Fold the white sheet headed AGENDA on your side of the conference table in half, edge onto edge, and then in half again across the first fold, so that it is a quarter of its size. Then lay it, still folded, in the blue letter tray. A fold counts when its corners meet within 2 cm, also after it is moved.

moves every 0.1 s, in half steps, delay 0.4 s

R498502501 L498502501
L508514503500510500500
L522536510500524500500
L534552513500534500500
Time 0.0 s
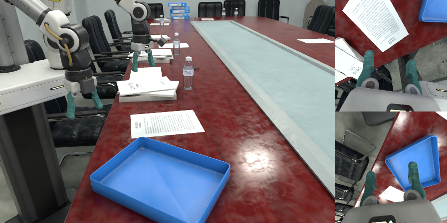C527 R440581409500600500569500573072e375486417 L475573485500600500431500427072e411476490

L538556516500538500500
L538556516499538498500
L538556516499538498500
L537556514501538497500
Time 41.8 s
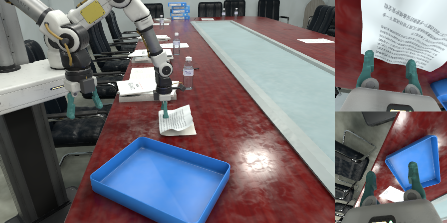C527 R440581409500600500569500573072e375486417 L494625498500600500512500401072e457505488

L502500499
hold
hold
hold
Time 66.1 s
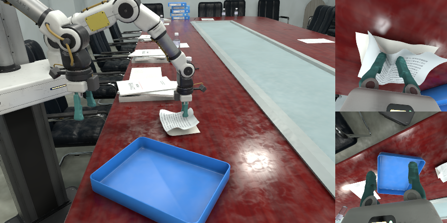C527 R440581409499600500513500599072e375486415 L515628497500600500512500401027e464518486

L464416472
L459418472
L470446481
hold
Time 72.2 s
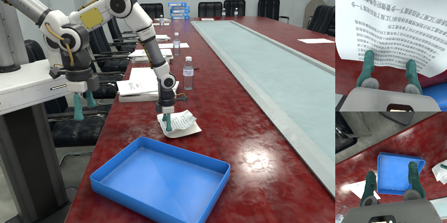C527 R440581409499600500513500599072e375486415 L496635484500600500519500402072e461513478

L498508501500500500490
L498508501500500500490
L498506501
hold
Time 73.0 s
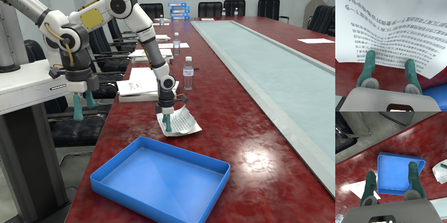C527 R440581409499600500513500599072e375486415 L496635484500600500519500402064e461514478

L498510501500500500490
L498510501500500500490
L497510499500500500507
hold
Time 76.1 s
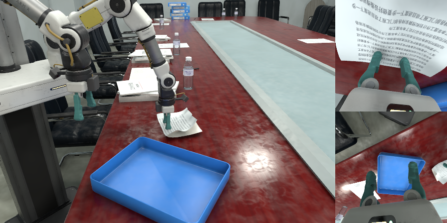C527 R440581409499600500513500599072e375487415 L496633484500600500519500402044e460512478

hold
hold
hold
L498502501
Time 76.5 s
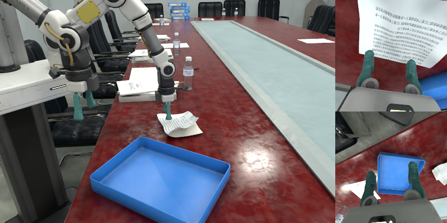C527 R440581409499600500513500599072e375486415 L496623489500600500519500402072e456505481

hold
hold
L498502501
hold
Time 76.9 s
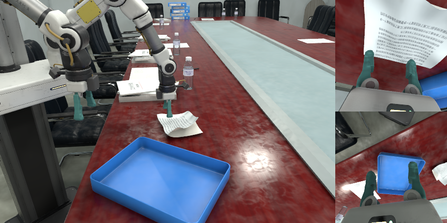C527 R440581409499600500513500599072e375486415 L497623491500600500519500402072e456505482

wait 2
L509504465
L516512434
L518534428
L511556451
L505558476
L501546493
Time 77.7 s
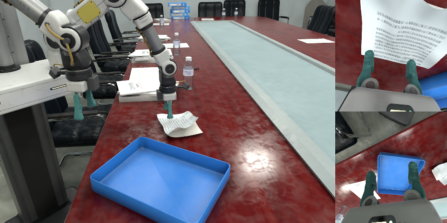C527 R440581410499600500513500599072e375486415 L498623487500600500519500402072e456505481

L497530499
L498522501499500498490
L498512501
L498506501500500500490
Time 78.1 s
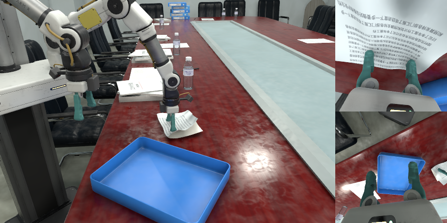C527 R440581409499600500513500599072e375486415 L501633478500600501519501402072e460513474

L498504501
L498504501500500500490
L498506501500500500490
L498506501500500500490
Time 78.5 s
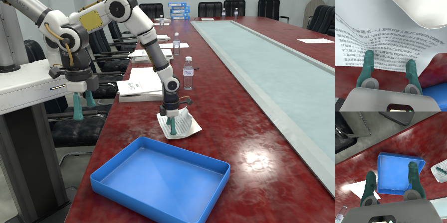C527 R440581409500600500513500599072e375486415 L501636478500600500519500402072e461516475

L498506501500502500490
L497508499498502501493
hold
hold
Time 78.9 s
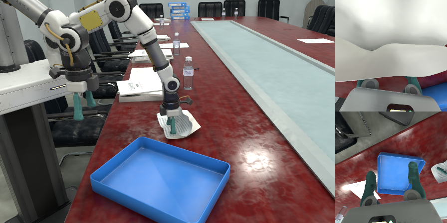C527 R440581409499600500513500599072e375486415 L501635479500600500519500402060e461516474

hold
hold
hold
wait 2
L497506499500500500508
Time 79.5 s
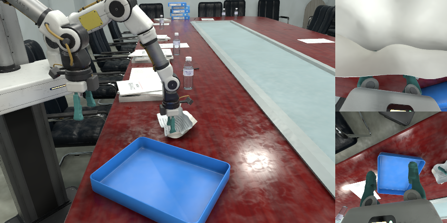C527 R440581409500600500513500599072e375486415 L501635479500600500519500402052e461516474

L497502499500500500520
L497492499
L497478499498500501500
L496444500
L494418501
L503416503
L518430505
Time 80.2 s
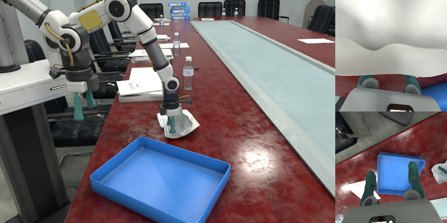C527 R440581409499600500513500599072e375486415 L500634478500600501519501402049e461515474

L528438505
L529442507
L517464503
L505484502
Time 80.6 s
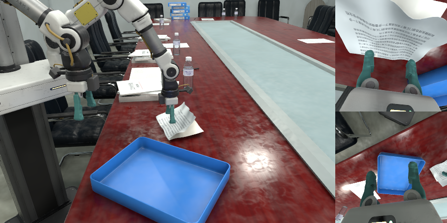C527 R440581409499600500513500599072e375486415 L500621479500600500519500402072e455505474

L498500501
hold
hold
L491526510500496500500
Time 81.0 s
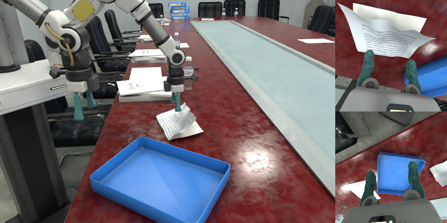C527 R440581409499600500513500599072e375486415 L506610479500600500519500402072e452501475

L487550519500492500500
L485564524500490500500
L490562522499492498500
L502560519499494498500
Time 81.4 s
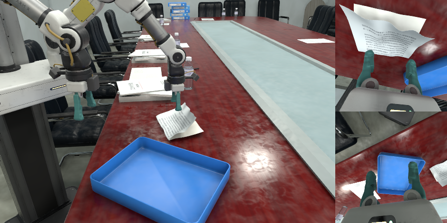C527 R440581409499600500513500599072e375486415 L506610480500600500519500402072e452501475

L516556517
L533548516500498500500
L547538516
L553532516
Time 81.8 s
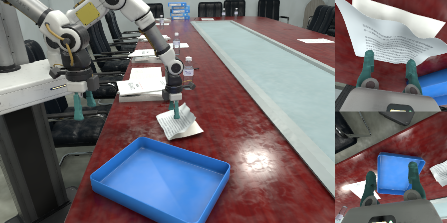C527 R440581409499600500513500599072e375486415 L504622484500600500525500403072e456507477

L553528516
L535526511
L515522504
L502514499
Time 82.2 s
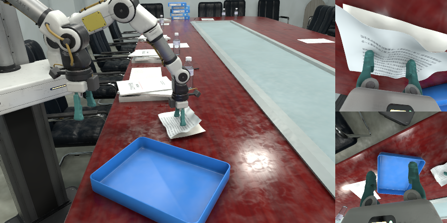C527 R440581409500600500513500599072e375486415 L511631487499600500526500403072e462517479

L497508499
hold
hold
hold
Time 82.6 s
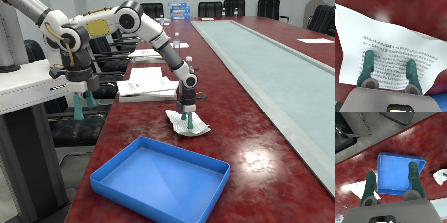C527 R440581409500600500513500599072e375486415 L517635489500600500526500403072e466525481

hold
L497492499
L497474499
L499448492
L499428483
L500414471
L501414462
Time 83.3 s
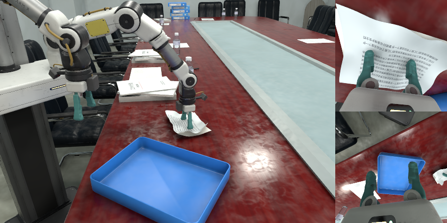C527 R440581409499600500513500599072e375486415 L517635489500600500526500403072e466525481

L500440471
L500476489
hold
hold
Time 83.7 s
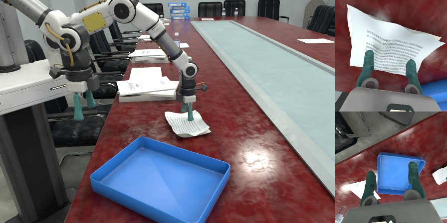C527 R440581409499600500513500599072e375486415 L517622486500600500526500403072e462516478

hold
L525524506
L550552513
L550578513
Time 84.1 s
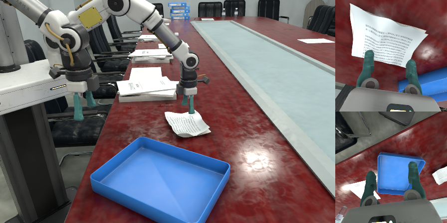C527 R440581409499600500513500599072e375486415 L518615482500600500526500403072e459511476

L532584508
L512572503
L503552501
L498536501
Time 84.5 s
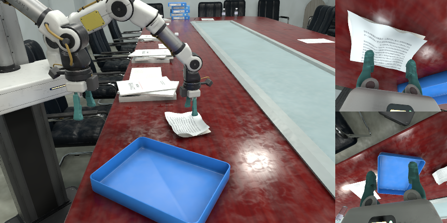C527 R440581409500600500513500599072e375486415 L523619483499600500526500403072e463518478

L497524499499500498490
hold
L498506501502500499490
L500506500500500500490
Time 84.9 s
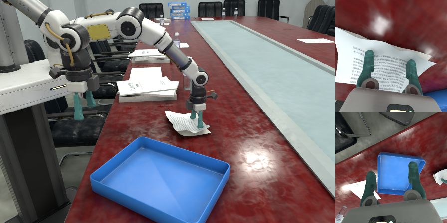C527 R440581409499600500513500599072e375486415 L527633485499600500526500403072e467531479

L498506501500500500490
L498506501500500500490
L498506501500500500490
hold
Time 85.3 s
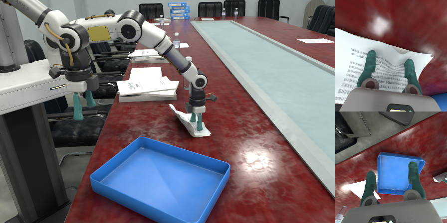C527 R440581409500600500513500599072e375486415 L527635484500600500526500403063e467533479

L497508499500500500492
hold
hold
L496508500500500500504
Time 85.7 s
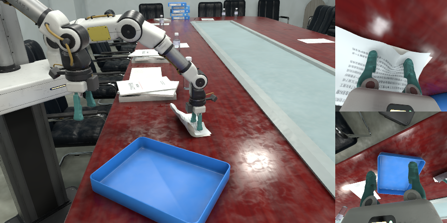C527 R440581409499600500513500599072e375486415 L527635485500600500526500403054e467533479

hold
L496508500501500502510
hold
hold
L497506499500500500490
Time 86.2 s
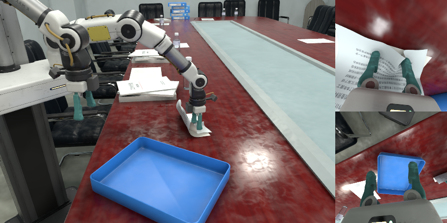C527 R440581409499600500513500599072e375486415 L527635484501600500526500403048e467533479

L497506499500500500490
L497506499500500500490
hold
hold
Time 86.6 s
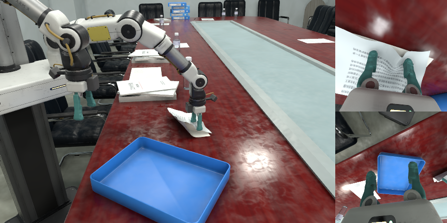C527 R440581409499600500513500599072e375486415 L527635485500600500526500403058e467533479

hold
hold
L496506500501500502511
L496504500501500502523
L497498499
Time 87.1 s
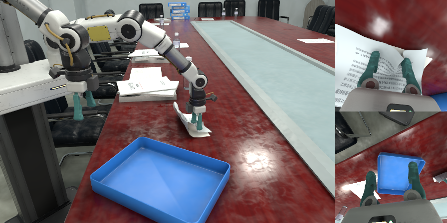C527 R440581409499600500513500599072e375486415 L527635484501600500526500404049e467533479

L498484501
L498454501
L496426502
L489404505
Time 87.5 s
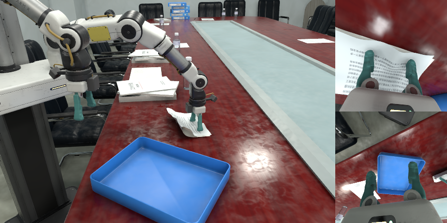C527 R440581409499600500513500599072e375486415 L527635484500600500526500404072e467533479

L478400510e469416494
L464422512e466424493
L450446511e465434496
L444464512e467442499
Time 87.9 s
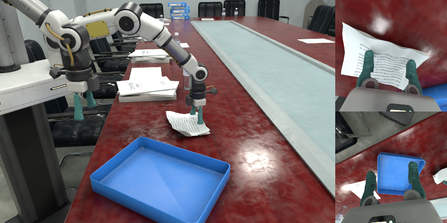C527 R440581409499600500513500599072e375486415 L526622485500600500526500403072e464522479

L446470511e468450501
L464480507e478468501
hold
hold
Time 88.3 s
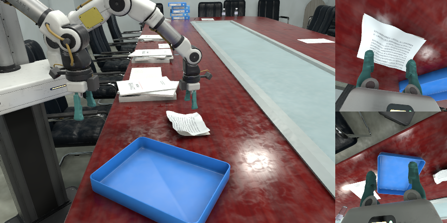C527 R440581409499600500513500599072e375486415 L519611487500600500526500404072e459511478

L498502501
hold
L496500500500520500488
L498500501500556500500
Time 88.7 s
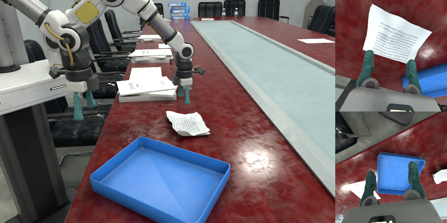C527 R440581409499600500513500599072e375487415 L514607488500600500526500403072e455504478

L498500501500584500500
L500500500499592498500
L497500499497594499500
L497500499500594500500
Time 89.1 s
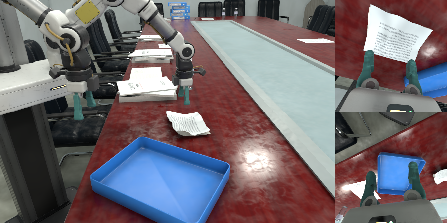C527 R440581409499600500513500599072e375487415 L514607488500600501517501401072e455504478

L498502501500594500500
L498502501500596500500
L498500501500594500500
L498500501500594500500
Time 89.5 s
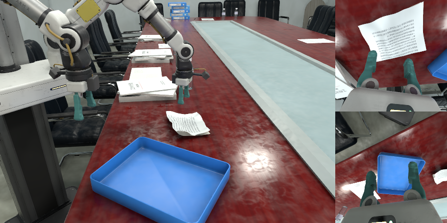C527 R440581409499600500513500599072e375487415 L514607488500600500455500411060e455503483

L492504497503576492497
L481510491506540480500
L470512483508512468495
L466514482506500464500
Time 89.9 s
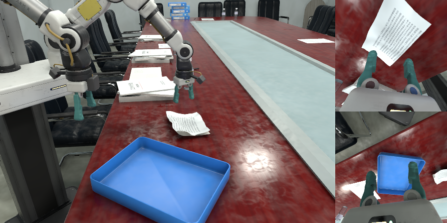C527 R440581409499600500513500599072e375487415 L514607488500600500410500457060e455503488

L466514482506500464497
L466514482506498464500
L466514482506500464500
L466514482506500464500
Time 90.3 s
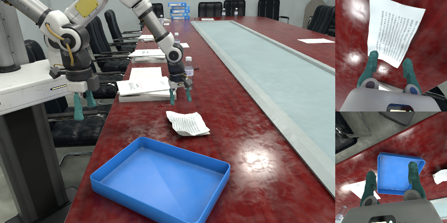C527 R440581409499600500513500599072e375487415 L510609486515599503403516483055e452499488

L469516483508500464495
L473520484508500464500
L479532487508498464500
L485542491508498464500e502574416
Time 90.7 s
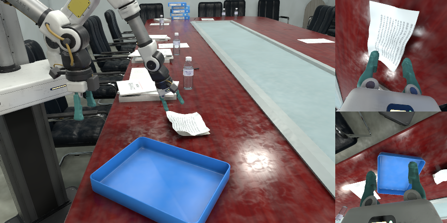C527 R440581409499600500513500599072e375487415 L503612482539592507410539483052e447495477

L493550494508500464497e508588424
L498550495506500469500
L505546498505500476500
L518538501502500486500
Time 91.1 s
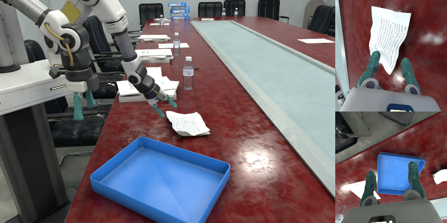C527 R440581409499600500513500599072e375487415 L498618479563577512424564485047e443506454

L521528504501500493500
hold
hold
hold
